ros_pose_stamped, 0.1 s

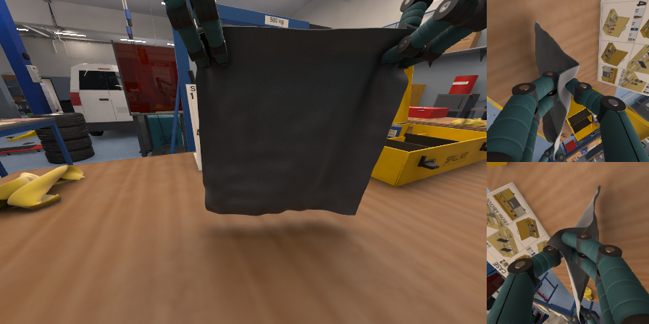R 425 -186 1126, 47 19 -86, -88 10 -46, 0, tips 0 -6 145, 12 1 146, -12 3 147. L 426 40 1127, 47 -18 -87, 88 9 46, 0, tips 0 6 146, 12 -4 147, -12 -5 148. Base. Head 0 22. Camera 201 0 1076, 93 0 -37, 0 -100 0
right_pose: {position: {x: 0.4252, y: -0.1864, z: 1.1256}, orientation: {x: -0.663, y: 0.701, z: -0.097, w: 0.243}}
right_gripper: {position: 0.0000}
right_thumb: {thumb_x: 0.0000, thumb_y: -0.0063, thumb_z: 0.1453}
right_index: {index_x: 0.0115, index_y: 0.0009, index_z: 0.1461}
right_middle: {middle_x: -0.0115, middle_y: 0.0026, middle_z: 0.1469}
left_pose: {position: {x: 0.4264, y: 0.0396, z: 1.1270}, orientation: {x: 0.666, y: 0.699, z: 0.097, w: 0.241}}
left_gripper: {position: 0.0000}
left_thumb: {thumb_x: 0.0000, thumb_y: 0.0056, thumb_z: 0.1463}
left_index: {index_x: 0.0115, index_y: -0.0038, index_z: 0.1472}
left_middle: {middle_x: -0.0115, middle_y: -0.0048, middle_z: 0.1477}
base: {forward: 0.0000, left: 0.0000, turn_left: 0.000}
head: {pan: 0.002, tilt: 0.384}

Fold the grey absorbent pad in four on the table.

right_pose: {position: {x: 0.4277, y: -0.1870, z: 1.1256}, orientation: {x: -0.664, y: 0.702, z: -0.096, w: 0.241}}
right_thumb: {thumb_x: 0.0000, thumb_y: 0.0092, thumb_z: 0.1371}
right_index: {index_x: 0.0115, index_y: -0.0109, index_z: 0.1402}
right_middle: {middle_x: -0.0115, middle_y: -0.0106, middle_z: 0.1407}
left_pose: {position: {x: 0.4289, y: 0.0397, z: 1.1270}, orientation: {x: 0.666, y: 0.700, z: 0.096, w: 0.239}}
left_thumb: {thumb_x: 0.0000, thumb_y: -0.0132, thumb_z: 0.1363}
left_index: {index_x: 0.0115, index_y: 0.0103, index_z: 0.1403}
left_middle: {middle_x: -0.0115, middle_y: 0.0104, middle_z: 0.1404}
head: {pan: 0.004, tilt: 0.382}
